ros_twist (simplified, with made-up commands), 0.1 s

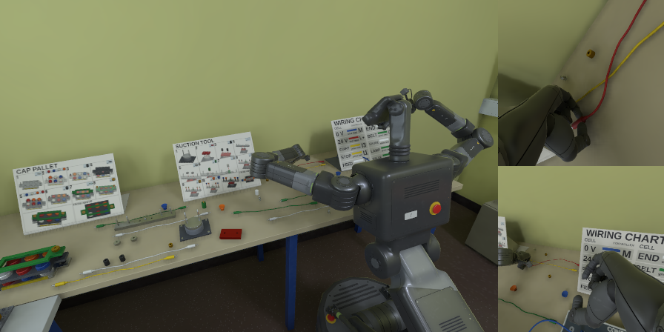R 419 -195 1069, 0 64 -77, 100 1 0, 19, tips 17 23 107, 17 70 108, 6 44 74, -9 40 66, -22 39 59. L 598 252 783, -6 34 -94, -99 -16 0, 1, tips 17 -34 106, 18 -58 108, 6 -44 67, -10 -42 59, -22 -40 54. Base. Camera -521 705 1496, 86 -22 -46, -28 -96 -6

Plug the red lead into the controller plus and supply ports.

right_twist: {linear: {x: 0.000, y: 0.000, z: 0.000}, angular: {x: 0.00, y: 0.00, z: 0.00}}
right_gripper: {position: 0.019}
right_thumb: {thumb_x: 0.000, thumb_y: 0.000, thumb_z: 0.000}
right_index: {index_x: 0.000, index_y: 0.000, index_z: 0.000}
right_middle: {middle_x: 0.000, middle_y: 0.000, middle_z: 0.000}
right_ring: {ring_x: 0.000, ring_y: 0.000, ring_z: 0.000}
right_little: {little_x: 0.000, little_y: 0.000, little_z: 0.000}
left_twist: {linear: {x: -0.007, y: 0.000, z: -0.023}, angular: {x: 0.00, y: 0.00, z: 0.00}}
left_gripper: {position: 0.000}
left_thumb: {thumb_x: 0.000, thumb_y: 0.000, thumb_z: 0.000}
left_index: {index_x: 0.000, index_y: 0.000, index_z: 0.000}
left_middle: {middle_x: 0.000, middle_y: 0.000, middle_z: 0.000}
left_ring: {ring_x: 0.000, ring_y: 0.000, ring_z: 0.000}
left_little: {little_x: 0.000, little_y: 0.000, little_z: 0.000}
cmd_vel: {linear: {x: 0.000, y: 0.000}, angular: {z: 0.00}}
